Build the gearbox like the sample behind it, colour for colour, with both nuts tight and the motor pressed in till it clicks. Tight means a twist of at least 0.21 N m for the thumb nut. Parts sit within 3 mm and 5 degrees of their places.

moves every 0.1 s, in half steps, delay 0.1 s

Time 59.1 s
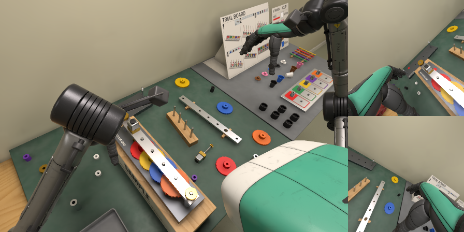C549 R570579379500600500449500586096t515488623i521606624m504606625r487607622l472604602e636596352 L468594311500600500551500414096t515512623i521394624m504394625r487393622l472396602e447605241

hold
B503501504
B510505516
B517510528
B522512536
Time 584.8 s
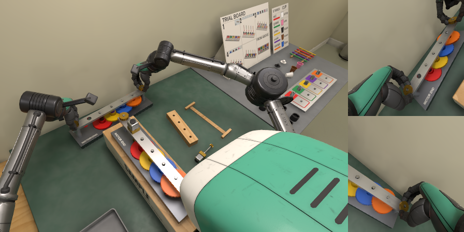C549 R477633403500600500436501577018t515529624i524563625m506563625r490540561l479540555e577592363 L426633351500600499525499403018t516470624i524436625m505438625r490460561l479460555e438604246

R502496501502586501500r500501497l500501498 L500498500501594498500
R502496501500578500500 L501498498501586498500
R502496501498566499500 L503496500501572498500t500471488i497517494r500499498l500499498
R501496498501550498500r499501498l500501498 L503496500501558498500
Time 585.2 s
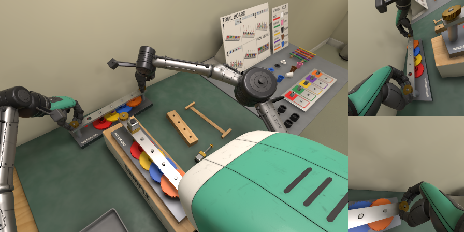C549 R477633403500600500492500600019t515529624i524562625m506563625r490541558l479541553e565588356 L426633351500600500460500409018t517470624i524436625m505438625r490460558l479460553e439610254

R501496498501534498500e465500476 L504496498500538500500
L504496498500518500500t499478492i498513496m501512495r499499499l500499499
Ri498485495r500502499 Lt498480493i498512496m501511495
Lr499498499
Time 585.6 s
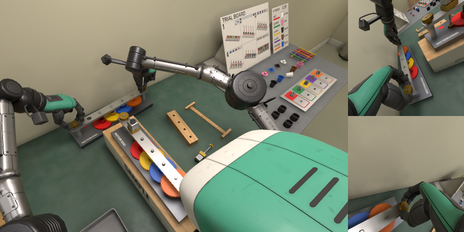C549 R477633403500600500513499599019t514529624i524563625m506563625r490542556l478541551e556588352 L426633351501600500439501421018t515470624i524437625m506437625r490459556l478459551e444608263

Lt500476491i498513495m499513494l500499500
Rt502517495i498493498m500493497 Lt500487496i499506498m500507497r500499500
Rt499500500i499500500m500499500r500499500 Lt501500500i500499500m500501500r500501500l500501500
Rt500499500i499501500m500501500 Lt501501500m501499500l500501500
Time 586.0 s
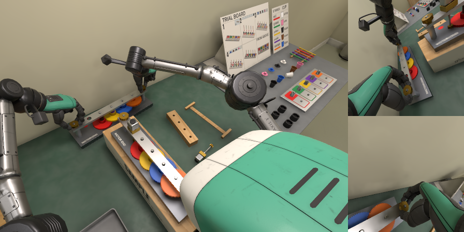C549 R477633403501600500513499599019t514529624i524563625m506563625r490543556l478541551e556588352 L426633351501600500439500421019t514471624i524437625m506437625r490458556l478458551e444608263

Rt500499500i500502500m500502500 Lt501501500i500498500m500498500r500501500
Rt500499499i500502499 Lt500501500i500498500m500498500
Rt500498500i500503500m500503500 Lt500502500i500497500m500498500
R501500498t500492500i500509500m500508500r500500503l500500502 Lt500508500i500492500m500491500r500500502l500500502
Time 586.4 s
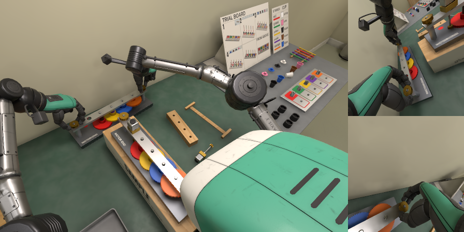C549 R477633403500600500512500599024t514526624i524565625m506565625r490542556l478541551e556588352 L426633351501600500439500421024t515473624i524434625m506434626r490459556l478459551e444608263

Rt501493500i500509500r500499504l500499503 Lm500490499r500501506l501501503
Rt501496500i500505500r500499507l501498506 Lt500505500m500494500r500501505l501501506
Ri500501500 Ll501501505
R501498498500492500500r500500504l500500503 L500498500500490500500r500499504
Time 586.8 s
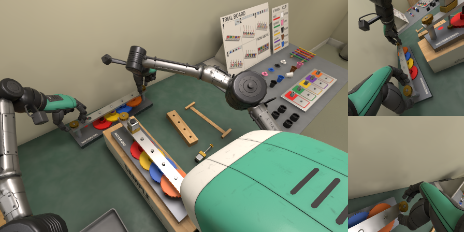C549 R477633403500600500512500599039t515520624i524574625m506573625r490541561l479540555e557588352 L426633351501600500439500421039t515480624i524427625m506425625r490460561l478460555e444608263

R501498498500476500500r500500502l500500502 L500500500500472500500l500500502
R501498498500456500500r500500502l500500502 L498500499499452502500r500499503l500500502
R503498500499442502500r500500502 L498498499500434500500r500500502e470500436
R503498500499430502500e564502530 L501498498502420501500
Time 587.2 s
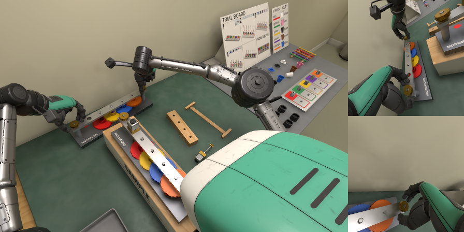C549 R477633402500600500483500598038t515520624i524573625m506573625r490541565l479539559e565588357 L426633351500600500469500405039t515480624i524427625m506426625r490459565l478460559e439609253

R502500501500420500500 L501500498500410500500
R500494500500412500500 L501496498500404500500
R501498498499408502500e545532527 L503500500500398500500i499500500
R502498501499408502500 L502500501500398500500
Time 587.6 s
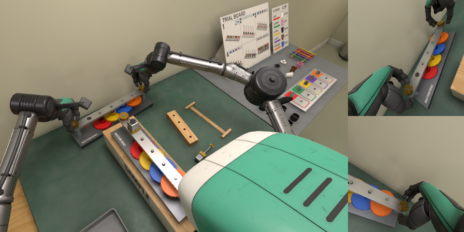C549 R477633402501600500427501568038t515520624i524573625m506573625r490541566l479540559e577592363 L426633351500600499539499408039t515480624i524427625m506426625r490459566l478460559e437604246

R503498503499410502500 L502498501502400501500
R502504501499416502500 L500502500500404500500
R499502502499424502500 L500498503500414500500
R499500502499434502500 L500498503499428502500
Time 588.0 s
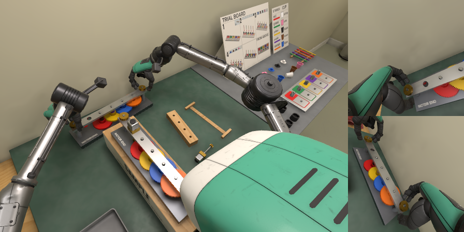C549 R478633403500600500401500512038t515520624i524573625m506573625r490541566l479540559e575601365 L426633351501600501589500455039t515480624i523427625m506426625r490459566l478460559e442599255

R500500500499448502500 L500496500497442500500e529484550
R500500497500466500500e468502489 L501498498497462500500
L501498498499482502500
hold
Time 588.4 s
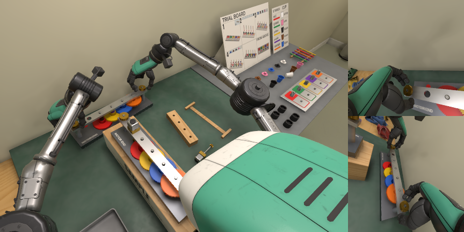C549 R478633403500600500401500485038t515520624i524573625m506573625r490541566l479540559e568603363 L426633351500600500599500483039t515480624i523427625m506426625r490459566l478460559e445598262

R501498498500500500500 L501498498
hold
hold
hold
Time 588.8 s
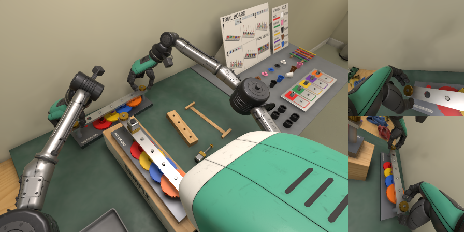C549 R478633403500600500401500485038t515520624i524573625m506573625r490541566l479540559e568602363 L426633351499600500599501484039t515480624i523427625m506426625r490459566l478460559e446597262

Rt500502500i500498500m500497500 Lt500497500i500502500m500503500
Rt500505500i500496500m500495500 Lt500495500i500504500m500505500
Ri500496500 Lm500505500
Rt500504500i500496500m500495500 Lt500496500i500504500m500505500
Rt500504500i500496500m500495500 Lt500496500i500504500m500505500
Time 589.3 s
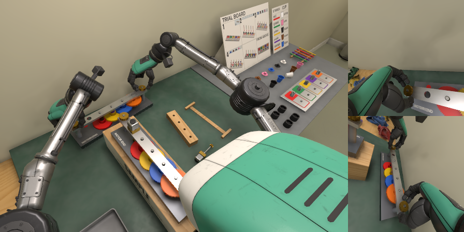C549 R478633403500600500401500485030t515524624i524569625m506569625r490541566l479540559e568602363 L426633351499600500599501484030t515476624i523430625m506431625r490459566l478460559e446597262

Ri500496500m500495500 Lt500496500m500505500
Rt500504500i500496500m500495500 Lt500496500i500504500m500505500
Rt500504500i500496500m501500500 Lt500501500i500504500m500505500
R501500498500502500500t500501500i499500500m500499499 L500498500500504500500m500501500
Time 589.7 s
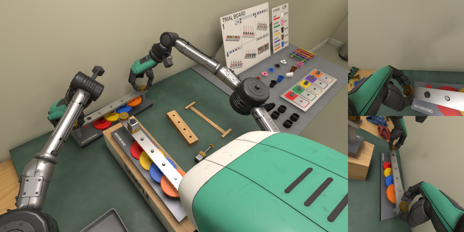C549 R478633403500600500401500485023t515527624i524566625m506565626r490541566l479540559e568602363 L426633351499600500599501484024t515474624i523434625m506436626r490459566l478460559e446597262

R501500498500516500500t501512497i499495499m500493497r500500499l500500499 L501498498500518500500t501494499i500501500m500503499
R500498500500534500500t502524491i498489496m499487494r500500497l500500497 L503498500500538500500t502479494i499506498m500509496r500500498l501500498
R500498500500552500500t503523492m499488495 L503500500498558499500t503469489i498513495m499515493r500500497
R501498498500564500500t503523492i498488496m500488495r500500497l501501497 L501500498501572498500t502472490i498514495l501500497e473512449
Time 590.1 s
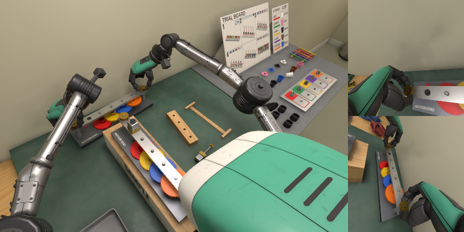C549 R477633403500600500400500498020t515529624i524564625m506564625r490541565l479540558e571602364 L426633351499600500595500470021t515472624i523435625m506437626r490459565l479460559e444598259

R501498498502576501500t503524491m500487495r500500497l501501498 L501498498501584498500t501478493i499511497m500512495r500500497
R500498500500584500500t503527490i498486496m500486495l501501498e516454490 L501498498501594498500t500477492i499511496r500500497l500500498
R500498500500590500500t503530488i498485495m499484494r500500497l500500498 L503498500500600500500t500474490i498513496m501513494l500500498
R501498498500594500500t503532487i498484495m499484493l500500498 L502498501500602500500t499477492i498512496m500512494r500500497l500500498
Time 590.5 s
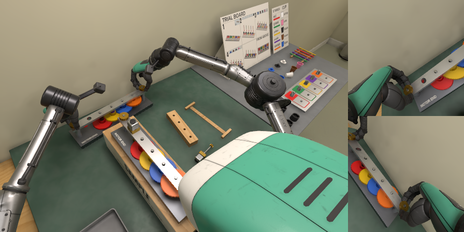C549 R477633403500600500414500550019t515529624i524564625m506563625r490541561l479541555e578595364 L426633351500600499560499420019t517471624i524436625m506438625r490460562l479460556e438602248

R501500498500592500500r500501497l500500498 L502500501501602498500t499474490i498513495m500514493l500499498
R500500500500588500500l500501498e440474469 L503500500501600498500t498471488i498515494m499515493r500499497l500499498
R500498500501582498500 L503498500501592498500t497469487i498516494l500499498
R503498500501572498500t504532486r499501498 L506498499500582500500t495470487r500499498l500499498
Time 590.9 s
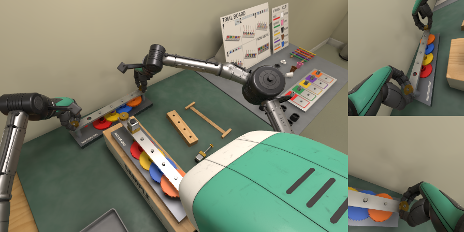C549 R477633403499600500472500596018t515529624i525562625m505562625r490542558l479541552e567587357 L425633351500600500481500402017t521470624i524436625m505440624r490459558l479459553e439609253

R503498500500558500500 L506498499500566500500t492471487r500499498
R503498500498544499500 L507498498500550500500m502511494l500499499
R503498500498526499500 L507498498500530500500t489471488i497517494r500499499
hold
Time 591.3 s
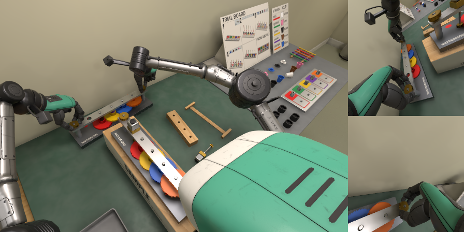C549 R477633403499600500508500600018t515530624i525562625m505562625r490542556l479541551e559588353 L425633352501600501444501417016t524469623i524435625m504441624r490458556l478458551e443609261

Lt486471488m501511495r499499500
L505498497
Rt503524491i497489496m500488495 Lt495477492i499512497m499511496r500499500
Rt500508498i499496499m500496499 Lt498492498i500503499m500505498r501500500
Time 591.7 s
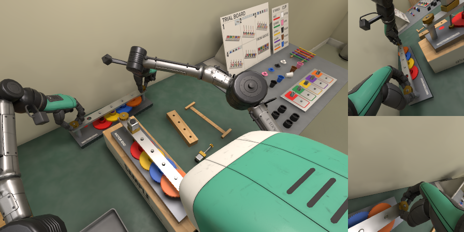C549 R477633402500600500512500599018t516530624i525563625m505562625r490542556l479541551e557588353 L426633351501600500440501420018t520470624i523438624m507438625r490457556l478458551e443609263

Rt499499500i500501500m500501500 Lt502500499i500498500m500501499
Rt499499500 Lt502501500i500497500m501500499
Rt499499500i500502500m500502500 Lt501501500i499497500m500499499
Rt499499500i500502500m500503500 Lt500502500i499497500m500498500
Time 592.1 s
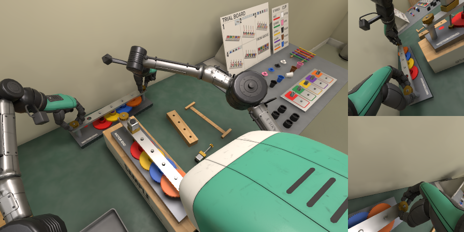C549 R478633403500600500512500599022t516527624i525564625m505563625r490542556l479541551e557588353 L426633351501600500440501420021t523472624i523435625m506437625r491457556l478458551e444609263

Rt499496500i500506500m500506500r500499501l500499501 Lt498506500i500494500m500493500r500501501l500501501
Rt500492500i500509500m501509500r501497503l500499504 Lt495509500i501492500m500489500r499502504l500500503
Rt500493500i499507500r500499506l500499503 Lt494506500i501494500m500491500l500501504
Rt500496500r500499505l501498504 Lt494503500m500496500r499501507l501503504
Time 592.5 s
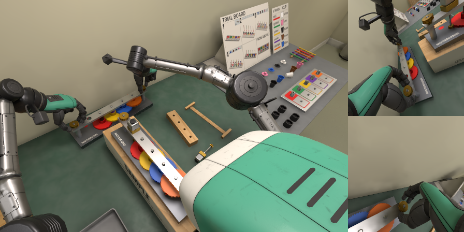C549 R478633403500600500512500599035t515522624i525572625m505571625r490540558l478540554e557588353 L426633351500600500440500420036t520479624i523428625m506428625r490459559l478458553e444609263

Rl501499504 Ll501502505
Rt500501500r500500502l501499504 Lr500500504
R501498498500498500500t500501500r500500502l500500503 Lt499500500r500500502
R500498500500484500500r500500502e515490504 L500498500500494500500r500500502l500500502
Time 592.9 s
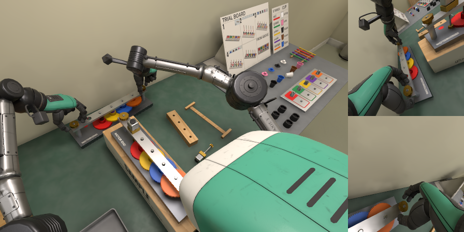C549 R478633403500600500512500599039t515520624i524574625m506574625r490540563l479539558e557588353 L426633351500600500440500420039t516480624i523426625m506426625r490460565l479461558e444609263

R500498500500466500500r500500502 L500498500500486500500
R501498498500448500500r500500502 L501500498500478500500e485498472
R501500498500436500500 L501500498500474500500
R500500500500424500500 L500498500500470500500
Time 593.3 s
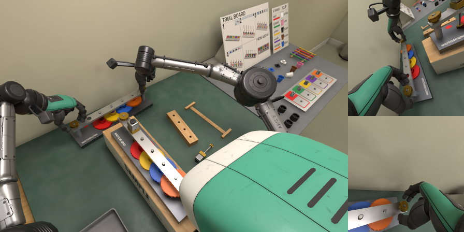C549 R478633402501600500476500597039t515520624i524574625m506574625r490540566l479539559e567587357 L426633351500600500452500412039t515480624i523426625m506426625r490460566l479461560e441609258

R500500500500416500500e561516530 L500500500500466500500
R502500501499410502500 L500500500500464500500
R503496500499408502500 L501498498502462501500
R502502501499408502500 L501502498502462501500
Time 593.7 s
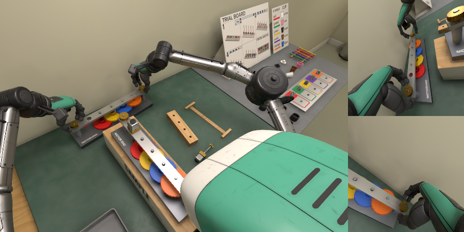C549 R478633402501600500421501562039t515520624i524574625m506574625r490540566l479539559e577593363 L426633351500600500478500403039t515480624i523426625m506426625r490460566l479461560e439608251

R500500503499412502500 L498500499500466500500
R502500501499420502500 L498498499500468500500
R500498500499428502500 L500496500500472500500
R500500500499442502500 L501496498500478500500
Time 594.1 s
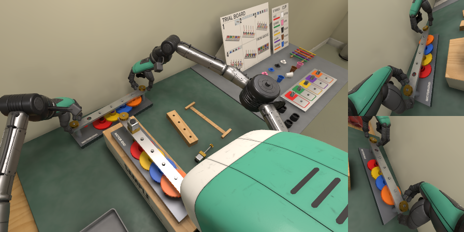C549 R478633403501600500401501512039t515520624i524574625m506574625r490540566l479539559e576600365 L426633351500600500500500400039t515480624i523426625m506426625r490460566l479461560e438607248

R498502499499456502500 L501498498500484500500
R500500500500476500500 L500500500500490500500
R501498498
hold
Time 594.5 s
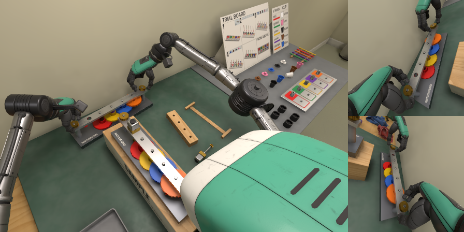C549 R477633403500600500401500485039t515520624i524574625m506574625r490540566l479539559e567603363 L426633351500600500510500401039t515480624i523426625m506426625r490460566l479461560e437607247

hold
Rt500503500i500497500m500497500 Lt500498500i501501500m500502500
Rt500505500i500495500m500495500 Lt500495500i501503500m500504500
Rt500505500i500495500 Lm500504500
Rt500505500i500495500m500495500 Lt500496500i500503500m500504500
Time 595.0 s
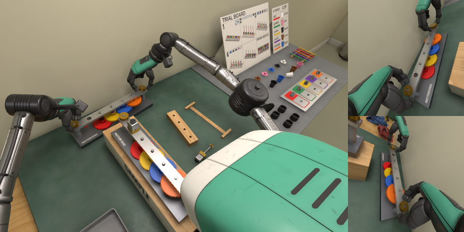C549 R477633403500600500401500485034t515522624i524571625m506571625r490540566l479539559e567603363 L426633351500600500510500401036t515479624i524427625m506428625r490460566l479461560e437607247

Rt500504500i500495500m500495500 Lt500497500i500503500m500504500
Rt500504500i500495500m500495500 Lt499497500i500503500m500504500
Rt500504500i500495500m500495500 Lt499497500m500504500
Rt500501500i500499500m500499500 Lt500496500i500503500m500504500
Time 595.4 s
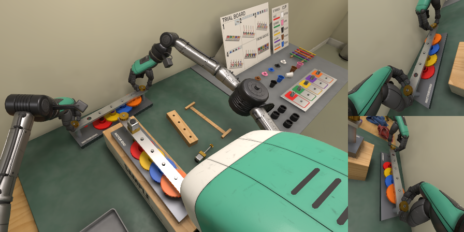C549 R478633403500600500401500485023t515527625i524565626m506565626r490540566l479539559e567603363 L426633351500600500510500401026t515474624i524432625m506434625r490460566l479461560e437607247

Rt501513496i499493498m500494497r500500499l500500499 Lt500501500m500504500
Rt503527490i498487495m500488494r500500497l500500497 Li500503501m500499500
R500500500500502500500t504536484i497482493m500483492l501500497 Li500503501m500499500
R500498500500516500500t504534485r500500497e520490507 L501498498500506500500i500504500
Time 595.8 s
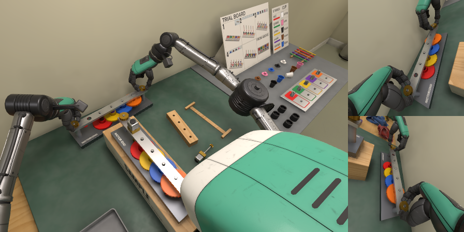C549 R478633403500600500401500485019t515530624i524563625m506564625r490540564l478539558e567603363 L426633351500600500510500401025t515475624i524434625m506435625r490460566l479461560e437607247

R500498500502534501500t504534485i497482494m499483493r500500497l501501498 L501498498500514500500i500506500e499500502
R500498500500552500500l501501498 L501500498500522500500t501494499i499504499m500503499
R500496500500564500500r500500497l500500498 L500498500500526500500t502481495i498509497m500509497r500500497l500500498
R500496500500576500500r500500497l500500498e532460496 L498498499500530500500t503470489i497514494m499514494l501500497
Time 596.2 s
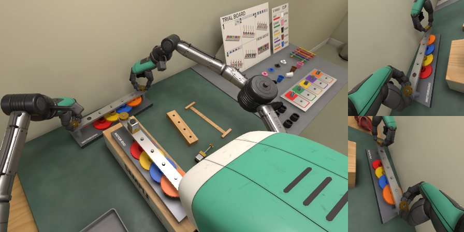C549 R478633403500600500401500515018t515530624i525563625m506563625r490540561l479540555e574601365 L426633351500600500498500400022t515473624i524437626m506435625r490460566l479461560e437607247

R500498500500584500500 L500498497500534500500t502476491i498513495m499511495r500500497
R500498500500590500500i496483493r500501497l500501498 L501498498500536500500t501476492i498514495m499511495r500500497l501499497
R500498500500594500500 L500498500500538500500t499478492r500500497
R500498500500592500500e455460470 L500498500500538500500t498475491i497517494m500513495l500500498
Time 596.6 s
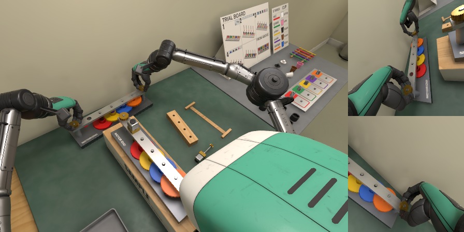C549 R477633402500600500429500571018t514530624i525562625m506563625r490540558l479540553e578592363 L426633351500600500472500404018t519470624i524437625m505437624r490460562l479460556e438608251

R500498500500590500500t507535485r500501499l500501499 L501498498500536500500t497471488i497518493m501514494r500500497l500500498
R502498501501582498500 L501498498500532500500t496468486i497520492m501514494l500500498
R503498500501572498500t511535484m499482491r500501499l500501499 L501498498500530500500t494468486r500499497l500499498
R503498500500560500500 L501498498500524500500l500499498
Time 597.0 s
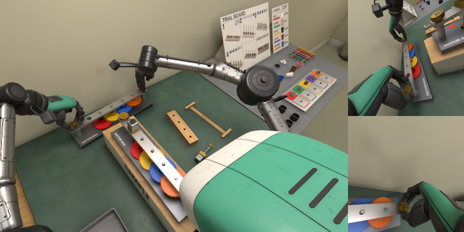C549 R477633403500600500485500599018t509530624i525561625m506563625r490541557l478541551e566586357 L426633351500600500449500414017t522470624i524437625m506438624r490460559l479460554e441608258

R500498500500544500500t514535484m500485493r499502499 L500500500500518500500i496516494m499515493r500499498l500499498
R498498499500524500500
Rt517535484i496483493m500487494 Lt492468486r500499499l500499499
hold
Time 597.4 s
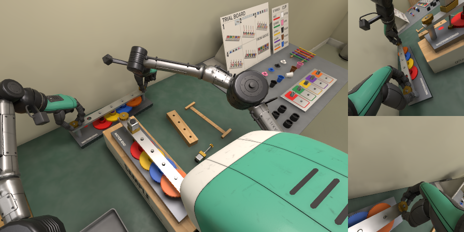C549 R478633403500600501512500599016t508531623i525562625m506561624r490543556l478542551e557588353 L427633351501600500440501420016t521469624i523440625m505438625r490459557l478459551e444608262

R498498499 Lt491469486r500499499
Rt514527490i496486495m500490495 Lt497477491i498512496m500512495
Rt505509498i498495499m501496499 Lt497492498i500504499m500504499
Rt500499500i500501500m501500500 Lt500501500i500499500m500499500r500501500
Rt500499500m500501500 L497500500t499501500i500499500
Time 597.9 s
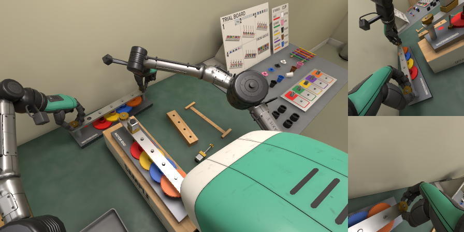C549 R478633403499600500512500599018t507529624i525563625m505562625r490543556l478542551e557588353 L426633351501600500440501420018t522470624i524439625m505437625r490458556l478458551e444608262

Rt501499500i500502500m500502500 Lt499502500i499498500m500498500
Rt501499500i500502500m500502500 Lt499502500i499498500m500498500
Rt502495500i500506500m500506500r500499501l500499501 Lt498505500i500494500m500494500r500500502l500501501
Rt506490500i499510500m501512500r500499502 Lt495509500i500490500m501490500r500501504l500502504
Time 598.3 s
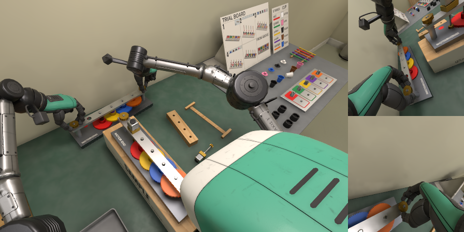C549 R478633403500600500512500599024t508527624i525566625m505565625r490543556l478542551e557588352 L426633351500600500440500420024t522473624i523435625m505434625r490459557l478458551e444608262

Rt506491500i499508500m501510500r500498506l501498505 Lt495507500i500489499m501493500r500501503l501502505
Rt505496500i499504500m501505500r500499504l501499503 Lt495504500i500494500r500501506l501502504
Rt503500501i499500500l501499506 Li500499500l501501504
Rr501498503 Lr500500504l500500504
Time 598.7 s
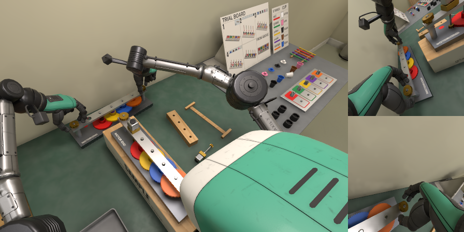C549 R477633403500600500512500599040t514519624i524574625m506574625r490541561l479540555e557588352 L426633351500600500440500420039t516480624i523425625m506427625r490460563l479461557e444608262

Rr501498503l500499504 Lr500500502l500500502
Rr500499503l500500502 Lr500500502l500500502
Rl500500501
R500498500500498500500r500500502 L500498500500498500500
R500498500500484500500r500501502e515490504 L500498500500484500500
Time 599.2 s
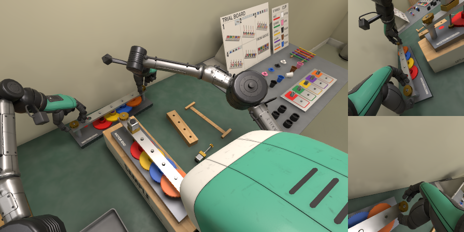C549 R477633403500600500512500599039t515520625i524573625m506574625r490539564l478539559e557588352 L426633351500600500440500420039t515480624i523426625m506427625r490460565l479461560e444608262

R501498498500464500500 L500498500500464500500
R501498498500446500500 L500498497500446500500
R501500498500434500500 L501498498500434500500
R502500501500428500500e559506529 L503498500500428500500e481488448
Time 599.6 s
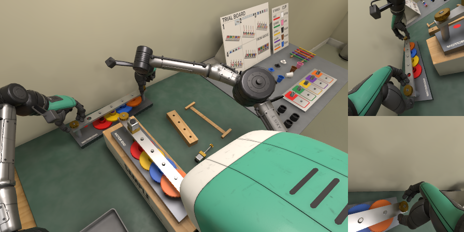C549 R477633403500600500487500599039t515520625i524573625m506574625r490540566l479539559e564586355 L426633351500600500461500408039t515480624i523426625m506427625r490460566l479461560e440609255

R502498501500428500500 L502498501500430500500
R501498498499440502500 L500498500500440500500
R501498498499456502500 L501496498502454501500
R502498501500474500500 L501498498502474501500
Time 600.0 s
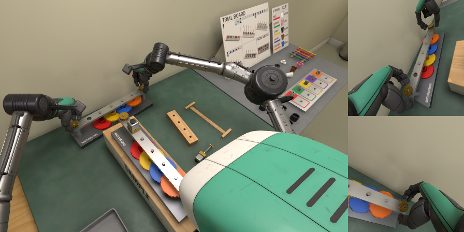C549 R477633403500600500441500581039t515520625i524573625m506574625r490540566l479539559e575589361 L426633351500600500511500401039t515480624i523426625m506427625r490460566l479461560e437606247

R500498500
L500500500
hold
hold
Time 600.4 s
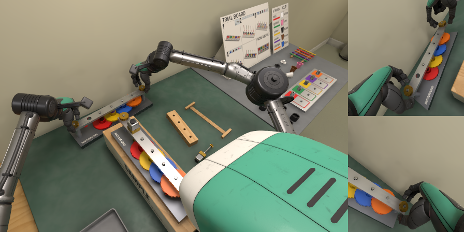C549 R477633403501600500432500573039t515520625i524573625m506574625r490540566l479539559e576591362 L426633351500600500522500403039t515480624i523426625m506427625r490460566l479461560e437605246

hold
Rt500506500i500495500m500496500 Lt500496500i500504500m500504500
hold
Rt500506500i500495500m500496500 Li500504500m500504500
Rt500505500i500495500m500496500 Lt499497500i500504500m500504500
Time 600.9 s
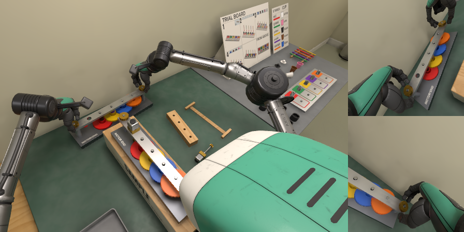C549 R477633403500600500432500573032t515524625i524570625m506571625r490540566l479539559e576591362 L426633351500600500522500402033t516478624i523429625m506430625r490460566l479461560e437605246

Rt500505500i500495500m500496500 Lt499497500i500504500m500504500
Rt500505500i500495500m500496500 Lt500497500i500504500m500504500
Rt500500499i500495500m500496500 Lt500497500i500504500m500504500
Ri500500499m500495500 Lt500496500i500504500m500504500
